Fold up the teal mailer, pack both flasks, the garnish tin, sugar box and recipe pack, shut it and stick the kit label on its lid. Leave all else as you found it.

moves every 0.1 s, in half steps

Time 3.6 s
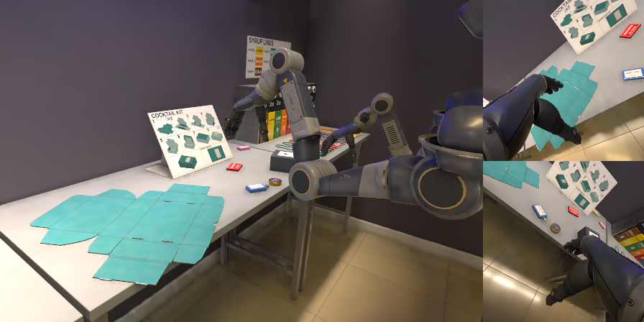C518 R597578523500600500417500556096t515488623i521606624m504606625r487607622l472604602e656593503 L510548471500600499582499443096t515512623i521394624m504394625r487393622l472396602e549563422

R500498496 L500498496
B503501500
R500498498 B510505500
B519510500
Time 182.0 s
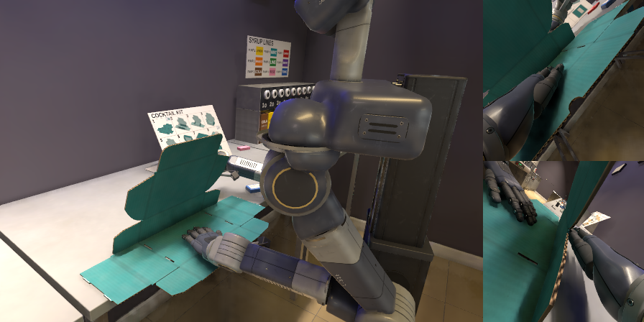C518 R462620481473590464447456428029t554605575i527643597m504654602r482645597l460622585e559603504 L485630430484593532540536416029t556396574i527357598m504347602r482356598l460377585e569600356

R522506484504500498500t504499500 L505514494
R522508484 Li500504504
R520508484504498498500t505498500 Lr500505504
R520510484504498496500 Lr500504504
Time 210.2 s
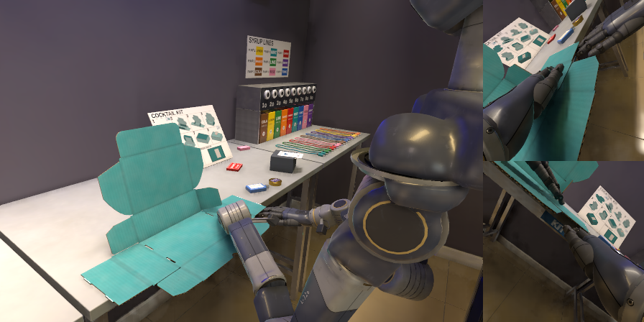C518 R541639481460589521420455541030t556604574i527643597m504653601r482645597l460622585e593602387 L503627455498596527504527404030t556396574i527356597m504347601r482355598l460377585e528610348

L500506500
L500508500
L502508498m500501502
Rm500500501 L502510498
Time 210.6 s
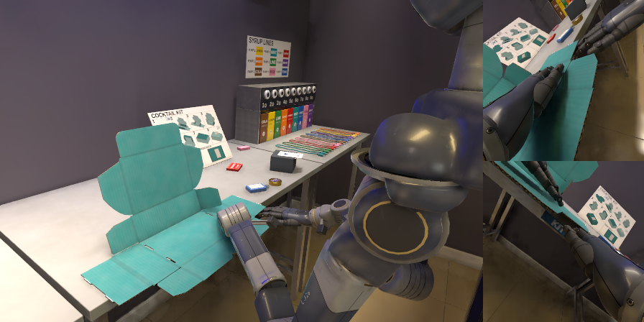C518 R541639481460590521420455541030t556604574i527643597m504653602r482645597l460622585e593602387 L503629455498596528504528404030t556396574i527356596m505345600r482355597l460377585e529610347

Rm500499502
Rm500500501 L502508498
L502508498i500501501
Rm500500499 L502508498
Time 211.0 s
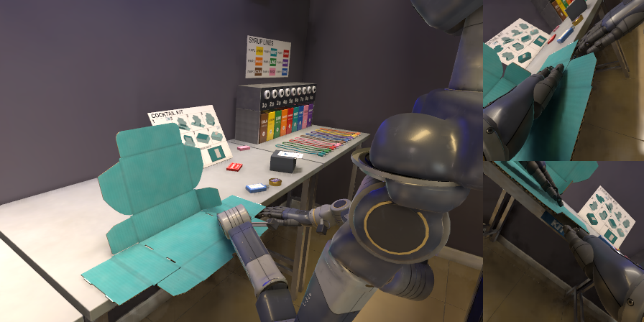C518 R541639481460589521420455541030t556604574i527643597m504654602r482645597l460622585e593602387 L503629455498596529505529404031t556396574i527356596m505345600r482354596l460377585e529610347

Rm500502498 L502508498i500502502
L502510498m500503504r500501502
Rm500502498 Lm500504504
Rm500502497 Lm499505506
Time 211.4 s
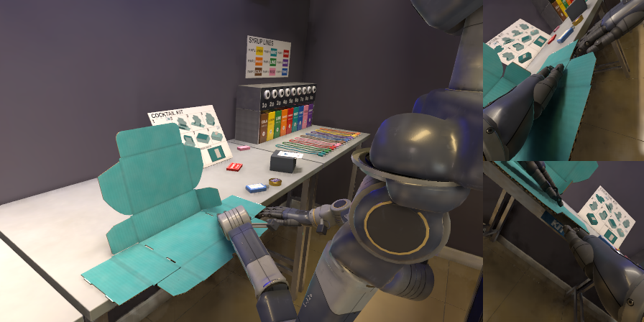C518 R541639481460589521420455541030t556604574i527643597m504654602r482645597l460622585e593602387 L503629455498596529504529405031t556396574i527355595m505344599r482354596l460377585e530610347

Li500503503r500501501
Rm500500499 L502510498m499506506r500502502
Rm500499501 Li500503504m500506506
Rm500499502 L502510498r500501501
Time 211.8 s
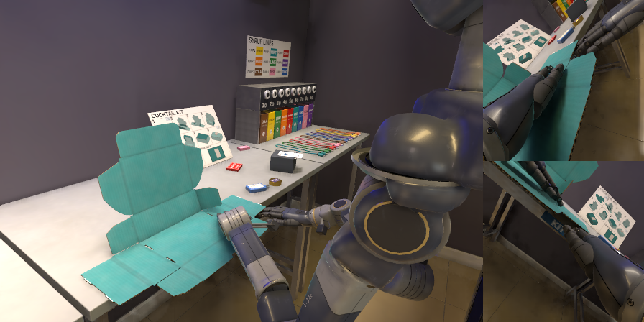C518 R541639481460589521420455541030t556604574i527643597m504654601r482645597l460622585e593602387 L503629455497595530504530405031t556396574i527356596m504345600r482354596l460377585e530610347

Rm500499501 Lr500502502
R500496500 Lm499506507
R502490502m500501498 Lr500503503
R504482504500498502500m500503497 Li500504504
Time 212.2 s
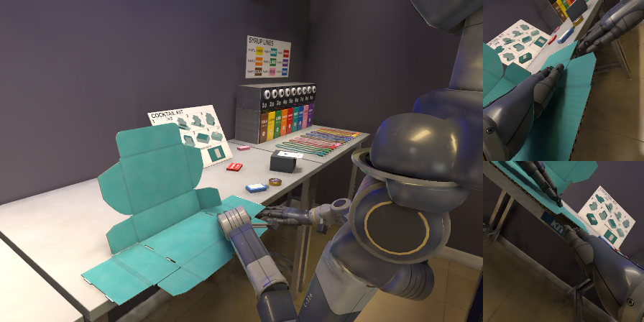C518 R541638481460589521420455541028t556604574i527643597m504651605r482645597l460622585e593603387 L503629455498595530504530405031t556396574i527356596m504345600r482355597l460377585e530610347

R503474506500496502500 L502512498m500507508
R501472506500494500500
R499472506500492500500i499501499m500501498 L502512496492500497500
R497472510500488500500i499502498e532524536 Lm500507508
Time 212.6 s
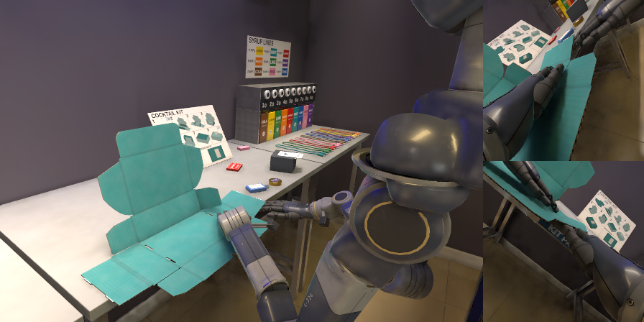C518 R541633483459589519419455537029t556604574i527641599m504654602r482645597l460622585e596605391 L503629456498595530504530405030t556396574i527357597m504346601r482355597l460377585e530610347

R493470511500486502500i499503497m500499500
R491470509500484502500 Li499503504m499508508
R489470507500484502500i500502497 Lm500507508r500502503
R485472504500482502500i500503497 Lm500508508
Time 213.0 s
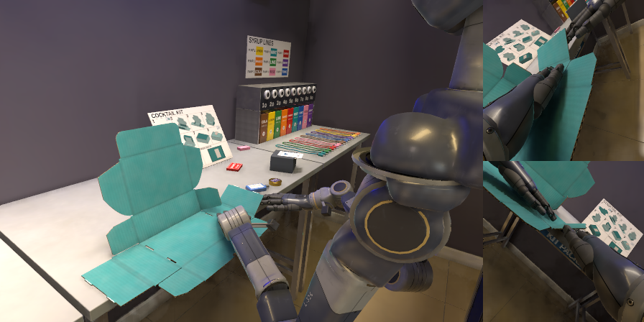C518 R539627485457589514415455528029t556604574i526641600m504653602r482645597l460622585e603611402 L503629456498595530505530405030t556396574i526356597m504346601r482355597l460377585e530610347

R484474502500480500500i501503496 Li500503503
R482478500500478500500i501504495 Li500502502r500502502
R478482496500476502500i502503496 Li500502502m500508508
R479486494500478502500i503504495 Li500503503
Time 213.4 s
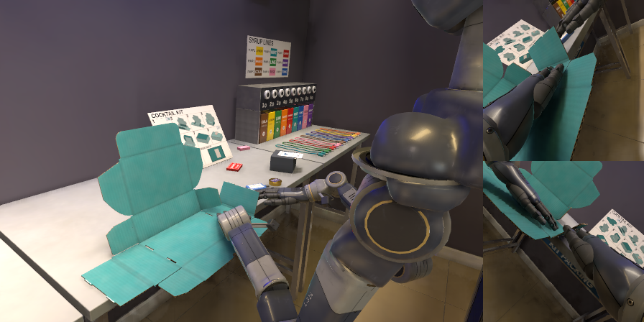C518 R535622485455589506412455514029t556604574i525642598m504653602r482645597l460622585e613614417 L502629456498595530505530405030t556396574i526357597m504346601r482355598l460377585e530610347

R483490494502484500500i503504495 Lm500508509r501502502
R488494497502490500500i504503495
hold
R498498498
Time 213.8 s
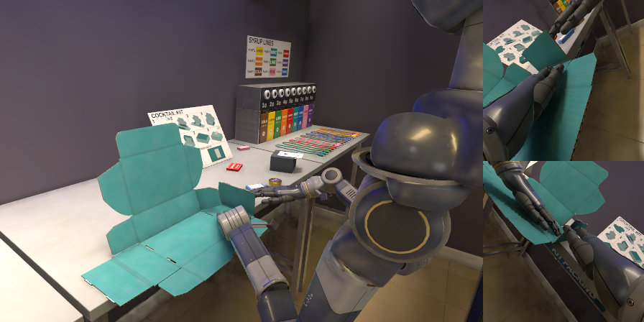C518 R533621484455589503411455506030t556604574i526644595m504653602r482645597l460622585e617614424 L502629456498595530505530405030t556396574i527357597m504346601r482355598l460377585e530610346

Ri503504495 Li500502502m500508508
Ri503504495
Ri503503496
Ri503501500 Li500502503m500509509
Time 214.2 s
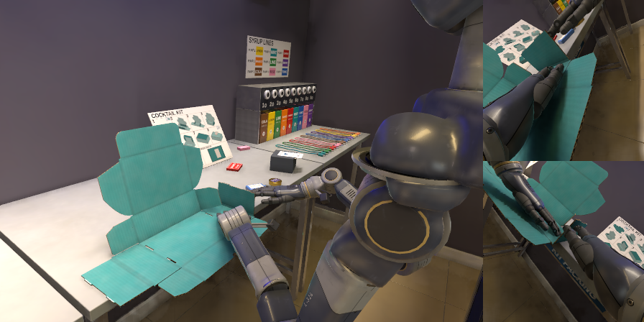C518 R533621484455589503411455507032t556604574i527647591m504653602r482645597l460622585e617614424 L502629456498595530505530405030t556396574i527357597m504346601r482355598l460377585e530610346

R500498498500498500500
R496498496500494500500i502499502
R490498495502490498500i502498503 Li500502502r500501501
R485498494502486496500i502497503 Li500501501
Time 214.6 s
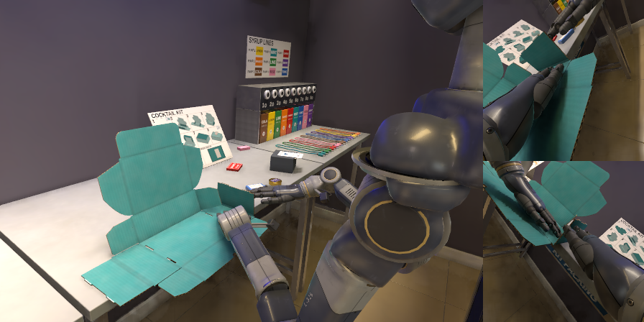C518 R532620484455589502411455503031t556604574i528647592m504653602r482645597l460622585e619614427 L502629456498595530505530405030t556396574i527357597m504346601r482355598l460377585e530610346

R481498494501484494500i502497503
R479502490501486494500i501498503 Li500502502m501509509
R481504488503488494500i501497504
R486506484503490494500i500496504 Lm501509510
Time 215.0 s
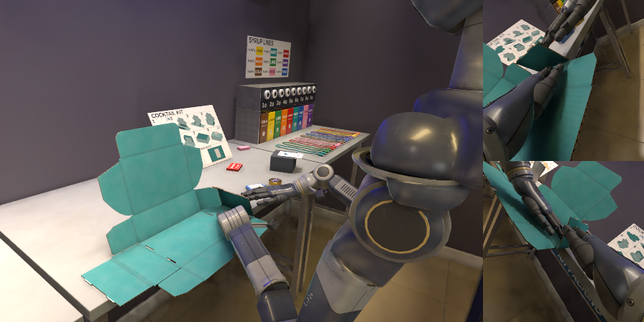C518 R528621482459591497409459494030t556604574i528645596m504653602r482645597l460622585e622613437 L502629456498595530505530405030t556396574i527357597m504346601r482355597l460377585e530610346

R488508485501492494500
R489508487501494494500i500498502 Lm500510510
R493506491501496494500i501498503 Lm500509509
hold
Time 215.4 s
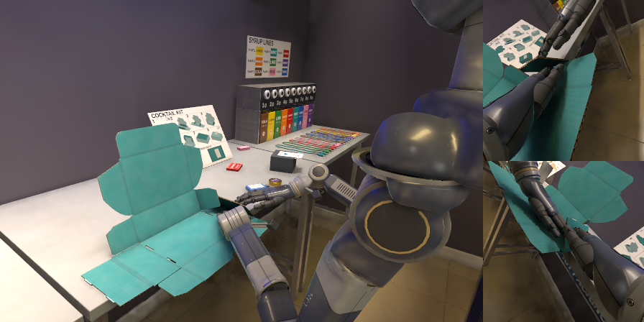C518 R526622479462593496408462489030t556604574i527643597m504653602r482645597l460622585e622612440 L502629456498595530505530405030t556396574i527357597m504346601r482355597l460377585e530610346

Ri500498502 Lm500510510
Ri500499501 Lr500501502
R500500498i500499501
Ri500498502
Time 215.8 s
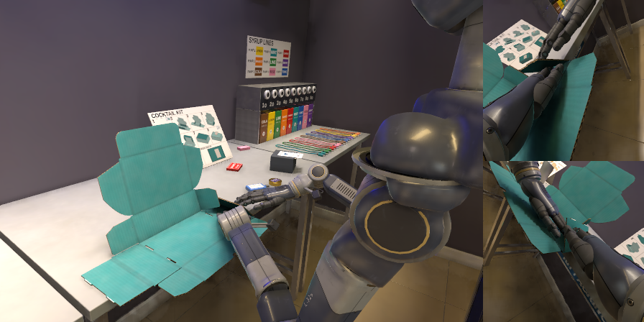C518 R525622479463593496408462489030t556604574i527643597m504653602r482645597l460622585e622612440 L502629456498595530505530405030t556396574i527357597m504346601r482355598l460377585e530610346

Lr501502502
Lr501503503
Lm501510510
Ri501499501 Lr500501501
hold
R502500500
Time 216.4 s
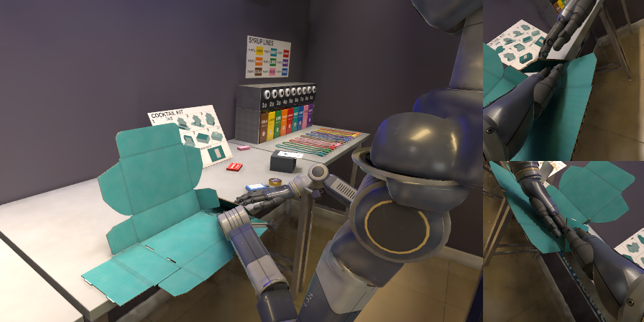C518 R526622479463593496408462489030t556604574i527643597m504653602r482645597l460622585e622612440 L502629456498595530505530405030t556396574i527357597m505346602r483355598l460377585e530610347

R506496505502502500500 Lm500511510r500501501
R511494513502506502500
R520492520499508506500
R525490527499508506500 Lm500511511
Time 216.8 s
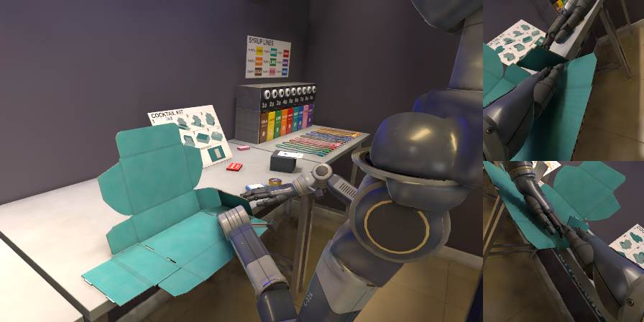C518 R529621483459591498409459494029t556604574i527643597m504653602r482645597l460622585e622612438 L502629456498595530505530405029t556396574i527357597m504347601r482355598l460377585e530610347

R527496531499508506500i500499502 Lm500512512
R525504531500508504500
R523510531500506504500 Lm500511512
R523512529502504504500i500500499
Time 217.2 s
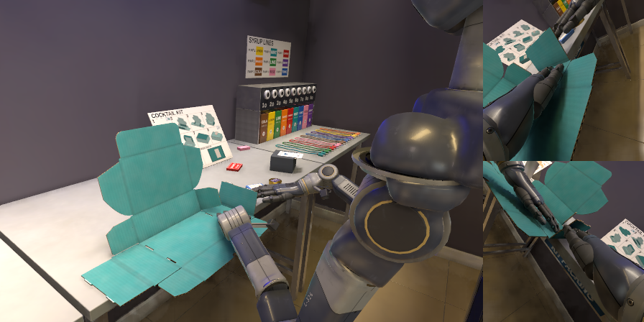C518 R534622490456590499410456498029t556604574i527642599m504653602r482645597l460622585e622613436 L502629456498595530505530405030t556396574i527357597m504346602r482355598l460377585e530610347

R520510524i500501498 Li500501501
R512506515500502502500 L502512496
R507504507
hold
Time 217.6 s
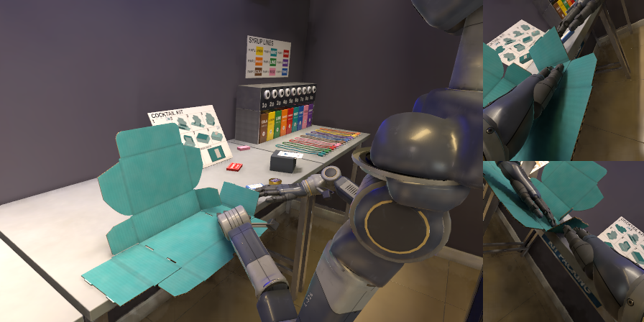C518 R536623493454589500411454499030t556604574i527643597m504653602r482645597l460622585e623613436 L502629456498595530505530405029t556396574i527357597m504346602r482355598l460377585e530610346

R500498500
hold
R502496500e509498511 L503510492m500512511
R509482507500496496500 L504498480492498499500r500501500
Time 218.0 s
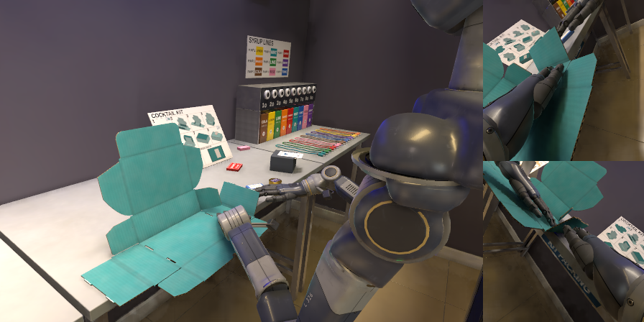C518 R536623494455589500411455499030t556604574i527643597m504653602r482645597l460622585e624613437 L502629455498595530505530405029t556396574i527357597m504347603r482356598l460377585e530610346

R518462516503490492500 L506484462494496499500m501511510
R528440523503482488500 L509470439498492498500i500499500r500499499
R528426523502478484500 L511462421502490498500i500499499m500507506
R510424505502476482500 L516468411504492500500m499497497
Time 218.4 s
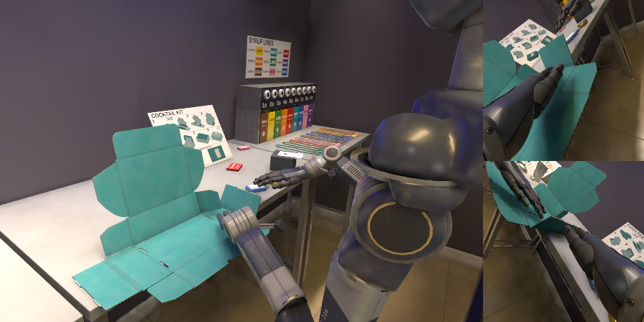C518 R542610499465593496408464486030t556604574i527643597m504653602r482645597l460622585e629606454 L504622441496595531511532406024t556396574i527357597m505358612r482355597l460377585e539613340

R486430480504472484500 L518480405504494500500m499491491
R462438458503472486500 L520490404504496500500m500490491
R450442444503472488500 L520494404506496501500
R446446440505472490500e463450566 L518494403506496501500m500498498
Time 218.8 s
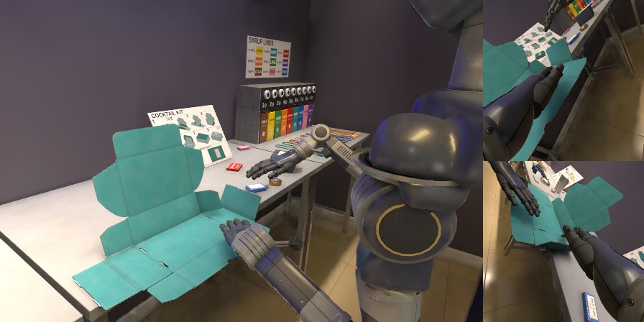C518 R534596489476597492410475465030t556604574i527643597m504653602r482645597l460622585e626596472 L509620421494593536514536408029t556396574i527357597m505347602r482355597l460377585e562614332

R446448440505474490500 L520494404506496501500
R446450438503474490500 L528500406506494501500
R445456434503474490500 L534508409506494501500
R443472430505478492500 L540516412504496500500
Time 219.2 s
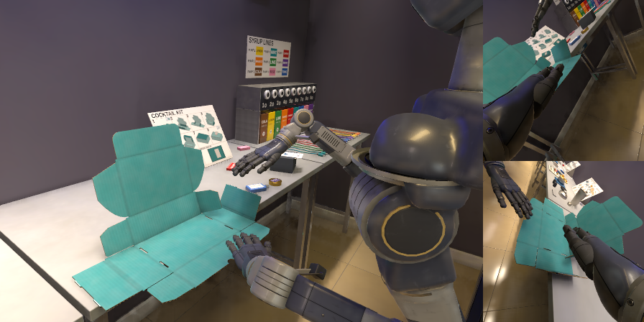C518 R522587476485599492417483447030t556604574i527643597m504653602r482645597l460622585e614584484 L515621402492591540518541410029t556396574i527357597m504347602r482355597l460377585e586606330

R442486425505482494500e438468519 L543520414504496500500e591438474
R440494425503484494500 L545522414506494501500e578432446
R440498425504484496500 L546522412504494502500e567428437
R440502423504484496500 L544522412504496502500e559428452
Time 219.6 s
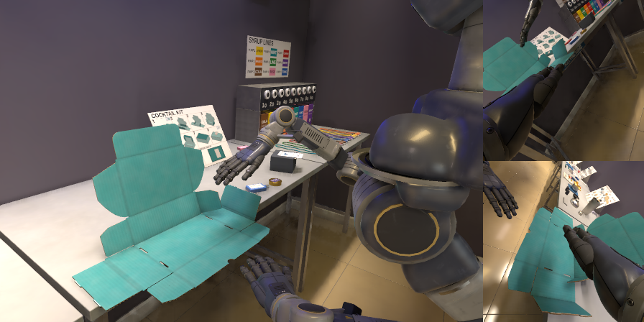C518 R509586459491599493424489436030t556604574i527643597m504653602r482645597l460622585e599578487 L525625383489589543521545413029t556396574i527357597m504347602r482355597l460377585e605592321

R444502426504484496500 L541522420504496500500e548430467
R456500441502488496500 L533518435504496500500e533444473
R470500459502492498500 L523512454
R486498478 L513506477500498500500
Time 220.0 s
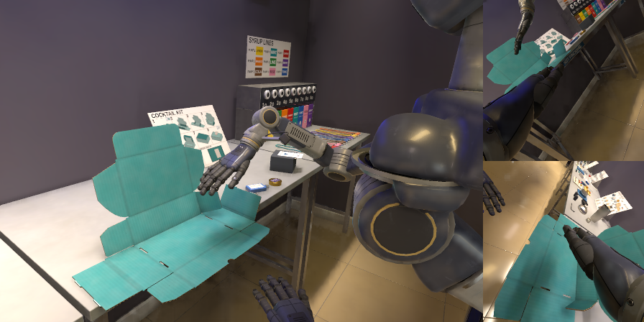C518 R500586448494600495429492430030t556604574i527643597m504653602r482645597l460622585e587574485 L531629371488588546522547415029t556396574i527357597m504347602r482355597l460377585e613580316

L505502492
hold
hold
hold
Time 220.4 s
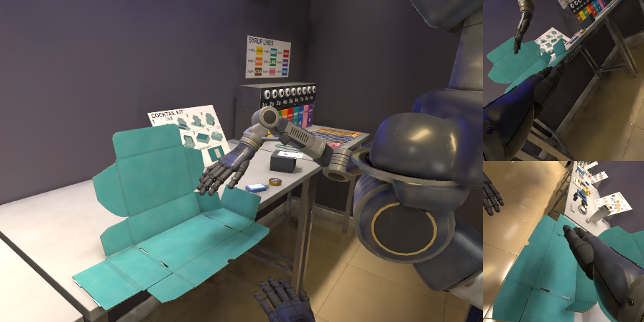C518 R500586448493600495429492430030t556604574i527643597m504653602r482645597l460622585e586573485 L531629371488588545523547415029t556396574i527357597m504347602r482355597l460377585e613579316

Rt512491505i498495506m500497503r500499501
Rt523465522i497486514m500486512r501493507l501499502
R502500498t512435540i495471523m500476518r503485514l503497505
Rt475414544i496471520m500468516r504472519l507491511
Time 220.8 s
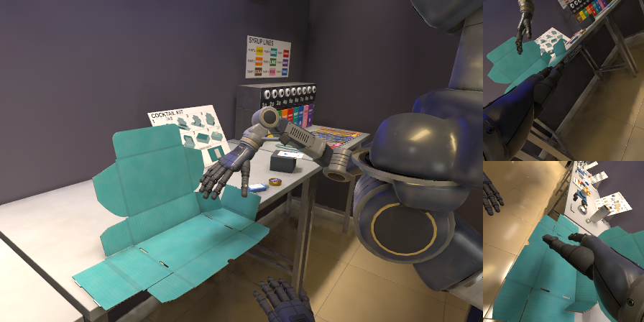C518 R500586448493600495429492430056t576557605i523622616m504634617r484634608l462621588e586574485 L531629371488588545523547415029t556396574i527357597m504347602r482355597l460377585e613579316

Rt444419528m500470511r504473516l510484515
Rt451452511i499489505m500479506r502484508l508487511
Rt473474498r501489504
Rl502497502
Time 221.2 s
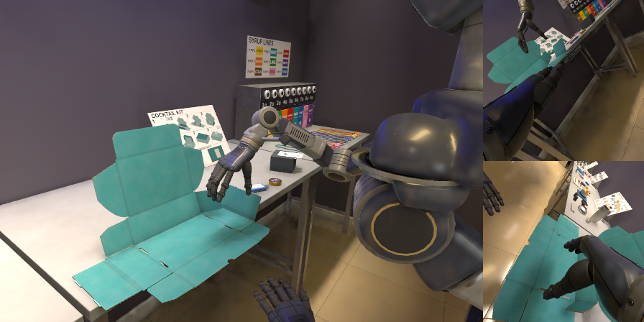C518 R500586448493600495429492430096t521491624i521607624m504607626r487609621l471604602e586574485 L531629371488588545523547415029t556396574i527357597m504347602r482355597l460377585e613579316

Rt493494498l501499501 B501501498
B505509489
B511523473
B518536457
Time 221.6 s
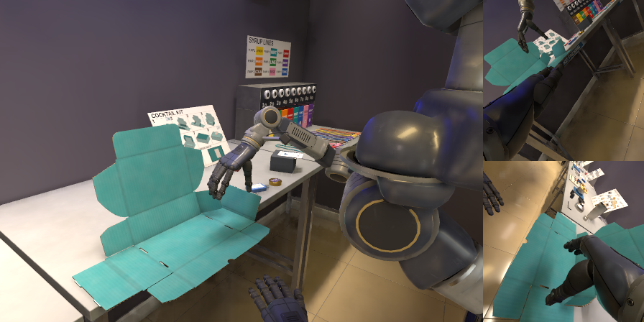C518 R500586451493600495425491434096t516488623i521606624m504607626r487607622l472604602e586574483 L526628372490588546518547413029t556396574i527357597m504347602r482355597l460377585e607579313

B522544448
B522544448
B519538456
B513525469
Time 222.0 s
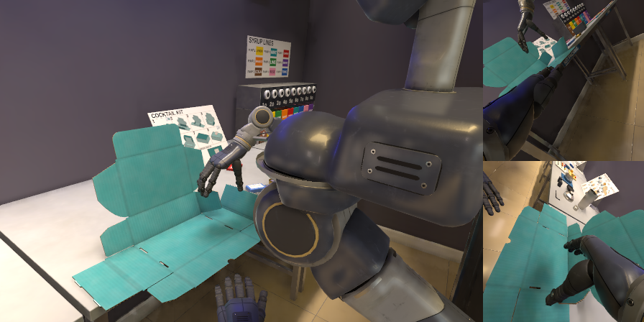C518 R492586454493600497416492446096t515488623i521606624m504607626r487607622l472604602e585574474 L507629372497588547506547412029t556396574i527357597m504347602r482355597l460377585e580579303

B506510486
hold
hold
hold
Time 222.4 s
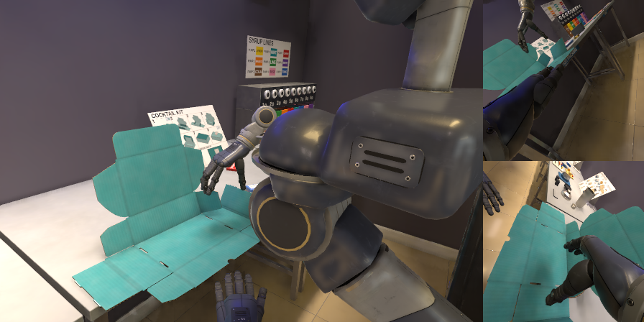C518 R495586456492600496416491447096t515488623i521606624m504607626r487607622l472604602e586574474 L508628374497588547504547412029t556396574i527357597m504347602r482355597l460377585e576579302

hold
hold
hold
hold
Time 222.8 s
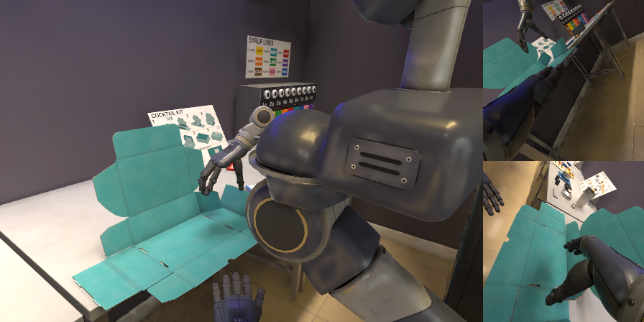C518 R493586455493600496416492447096t515488623i521606624m504607626r487607622l472604602e585574473 L507629374498588547504547412029t556396574i527357597m504347602r482355597l460377585e576579302

hold
R492506495500498500500t500505501i500495501m500494499r500495500l500497502 L496506498500498500500
R481516490500496500500t500509501i500491501m500490499r500491500l500493504 L490516497502494500500
R471524485500494500500t500515501i500486501m500489500r500489500l500491505 L484526498502492500500e492508497
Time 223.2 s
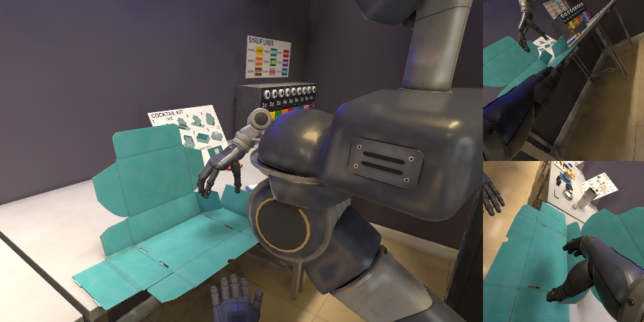C518 R491589454493600496417492445089t516495624i521598625m504599625r487600622l472599605e584574473 L505631374496588547507548412029t556396574i527357597m504347602r482355597l460377585e576580303

R466530482500492500500t499514500i500488500m500487500r500489500l501490504 L482532498502490500500
R462532480500492500500t499512500i500488500m500487500r500488500l501490503 L480534498502490502500
R464534480500492500500t500513500i500488500m500488500r500488500l500491502 L480532502504490502500e490516501
R464532482500492500500t500514500i500488500m499488500r500488500l500486501 L481528510502490500500
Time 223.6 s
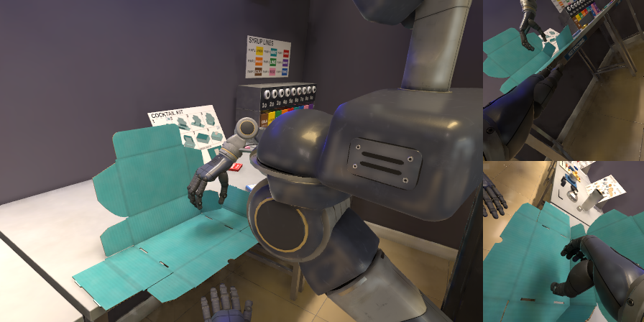C518 R483596450494600495421492440056t515512624i521582625m504583625r487584622l472586609e577575471 L501638374492587549513549414029t556396574i527357597m504347602r482355597l460377585e574583303

R464532482500490502500t500505500i500495500m499495500r500495500l500494500 L480522520502492500500
R466538482500492502500t500503500i500495500m500495500r500495500l500496500 L483512528
R470546483500494500500t500502500i500495500m500495500r500495500l500495500 L486504535
R479552486500496500500t500503500i500495500r500495500 L488500535
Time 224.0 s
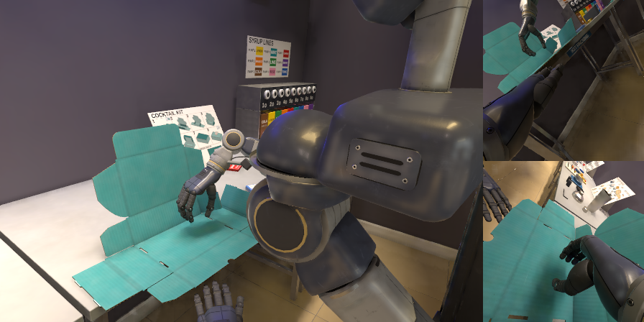C518 R475605447494600494424492435042t515518624i521574625m504575625r487577622l472577609e570577467 L497641381491587549515550415029t556396574i527357597m504347602r482355597l460377585e570588304

R489556491t500504500i500495500m500495500r500495500l500495500e497516488 L490498533
R495548493t500504500i500495500m500495500r500495500l500495500 L493498529
R498534496t500504500i500495500m500495500r500494500l500495500 L494498519
R500516498t500504500i500495500m500495500r500494500l500495500 L497500510
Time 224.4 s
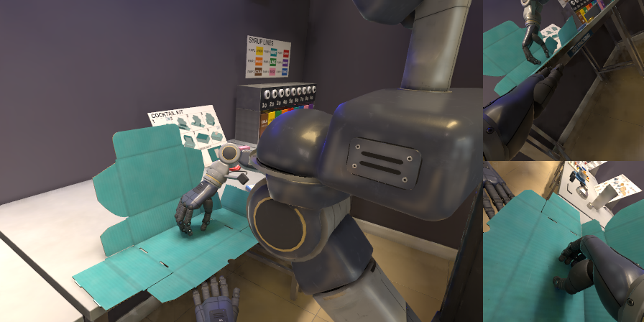C518 R474615446494600494424491435032t515522624i521568625m504569625r487570622l472571609e570580465 L495641387491587549515550414029t556396574i527357597m504347602r482355597l460377585e567591305

R502504498t500504500i500495500m500495500r500494500l500495500
Rt500505500i500495500m500495500r500494500l500495500
Rt500505500i500494500m500495500r500494500l500495500
Rt500506500i500494500m500495500r500494500l500495500
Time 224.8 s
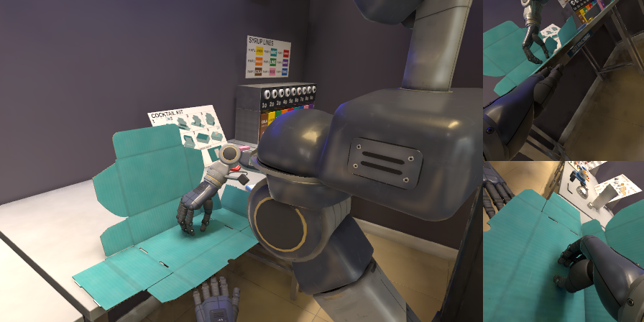C518 R474615446494600495424492435022t515525625i521561626m504563625r487562622l472564609e570580465 L495641387491587549515550415029t556396574i527357597m504347602r482355597l460377585e566591305

Rt500506500i500494500m500495500r500494500l500495500
R500504498t500507500i500494500m500495500r500494500l500495500
R500510498t500507500i500494500m500495500r500494500l500494500
R500516496t500508499i500494499m500495500r500494500l500494500
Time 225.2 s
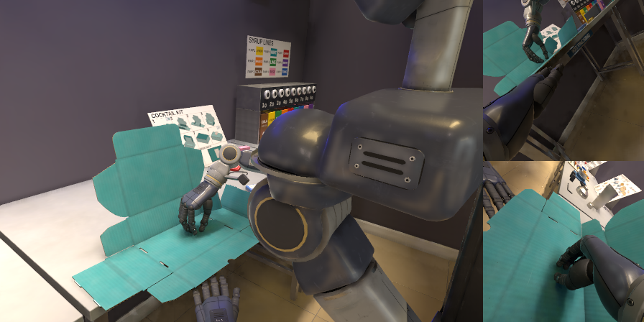C518 R474615446493600495424492435011t515529625i521554626m504557625r487555622l472557609e570580465 L495641387491587549515550415029t556396574i527357597m504347602r482355597l460377585e566591305

R500520496t500509499m500495500r500495500l501495500
R498522496t500510499i500497500m500495500
R498524496m500496500
R498524496498498500500t500510499i500499500l500499500
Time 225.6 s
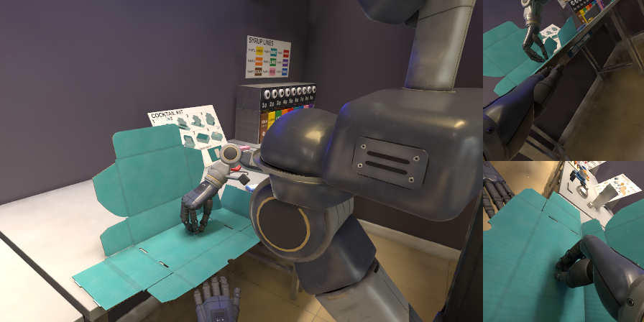C518 R474615446494600495424492435004t515532626i521551626m504551625r487551622l473553609e570580464 L495641387490587549515550415029t556396574i527357597m504347602r482355597l460377585e566591305

Rt500512499
R497526494t501516495i499495498m500497499
Rt501519494m500497498
R497524494t500515495i500500499m500498499
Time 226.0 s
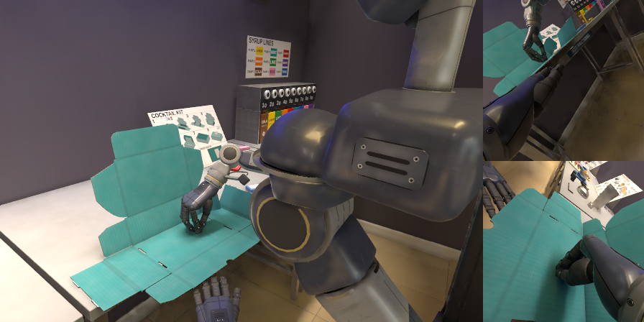C518 R474615446494600495425492435000t515537625i520547624m504548624r487551622l472553609e570580464 L495641387490587549515550415029t556396574i527357597m504347602r482355597l460377585e566592305

Rt504533485i499489494m501494497
Rt504534484i499488493
R497524494t503526489i499491496m500497498
Rt504523490i498491495
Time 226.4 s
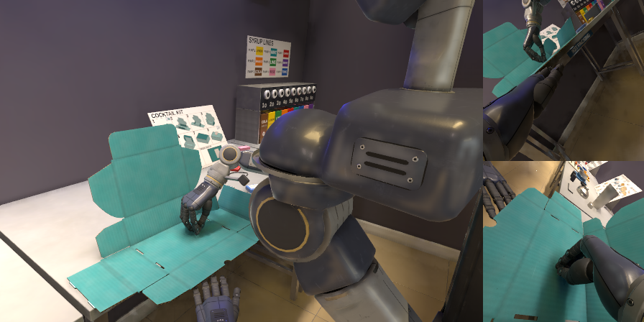C518 R474615446493600495425491435000t514542624i522549625m504547624r487551622l472553609e570580464 L495641387490587549515550415029t556396574i527357597m504347602r482355597l460377585e566592305

Rt505534481i497483491m501494496
hold
Ri498482491
hold
Rm499492496
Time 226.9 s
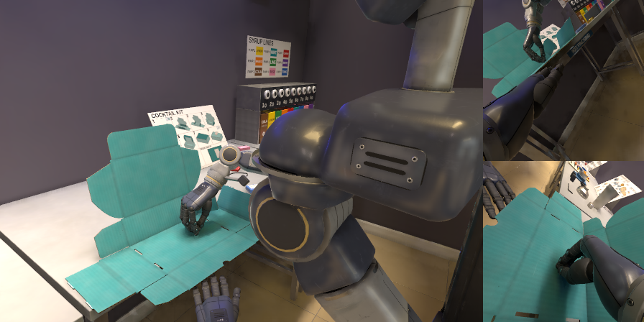C518 R474616446493600494425491435000t514545623i521550625m506549624r487551622l472553609e570581464 L495641387490587549515550415029t556396574i527357597m504347602r482355597l460377585e566592305

hold
R498522496 L494498497500498500500
R498524496t505529484i498482491m500493496 L488498495500496500500
Rt505528485i498483492m500494497 L487492493500494498500
